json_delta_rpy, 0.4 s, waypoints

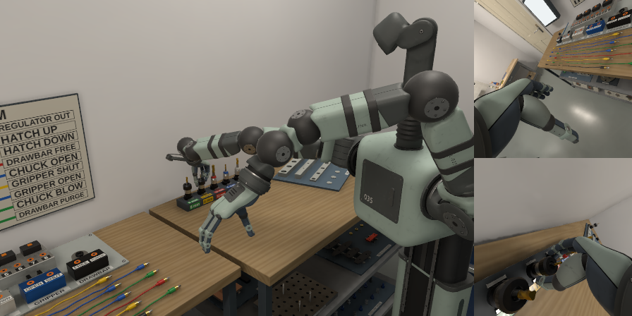R 408 -691 944, -1 1 -100, -73 -68 0, 43, tips 12 11 104, 20 67 105, 5 67 106, -9 35 53. L 570 72 1155, 0 0 -100, -100 0 0, 81, tips 13 10 103, 18 -89 104, 3 -89 105, -11 -90 102. Base. Camera 799 722 1579, -34 -87 -35, -93 37 -3

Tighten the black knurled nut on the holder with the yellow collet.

{"right": {"position": {"x": 0.8, "y": 1.2, "z": -0.4}, "grip": 0.52, "thumb": {"thumb_x": 0.2, "thumb_y": 0.3, "thumb_z": 0.0}, "index": {"index_x": 0.0, "index_y": 0.1, "index_z": 0.0}, "middle": {"middle_x": 0.1, "middle_y": -0.1, "middle_z": 0.0}, "ring": {"ring_x": 0.0, "ring_y": -0.6, "ring_z": 2.4}}, "left": {"position": {"x": -0.1, "y": -0.1, "z": 0.1}, "rotation": {"roll": 0.0, "pitch": -0.1, "yaw": 0.0}}, "base": {"forward": 0.0, "left": 0.2, "turn_left": 0.0}}
